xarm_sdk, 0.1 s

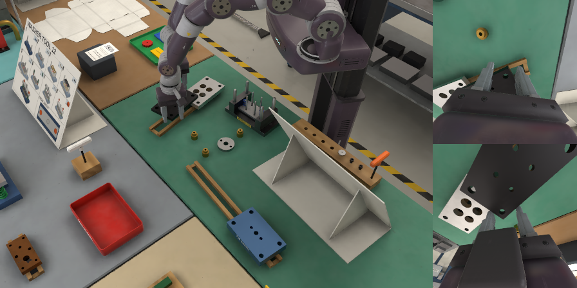R 493 -31 923, -1 -3 -100, 99 15 -2, 48. L 522 127 925, 2 2 -100, 99 14 2, 47. Base. Camera 551 1225 1974, -11 -66 -74, -99 16 0
right.set_servo_cartesian([492.6, -31.5, 923.0, -179.0, 1.3, 98.4])
right.set_gripper_position(432)
left.set_servo_cartesian([522.2, 127.5, 925.4, 178.9, -1.0, 97.9])
left.set_gripper_position(429)
base.move(0.0, 0.0, 0.0)

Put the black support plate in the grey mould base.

right.set_servo_cartesian([485.7, -48.1, 945.0, -180.0, 0.1, 104.9])
right.set_gripper_position(398)
left.set_servo_cartesian([490.6, 94.6, 941.8, 179.8, 0.3, 104.6])
left.set_gripper_position(397)
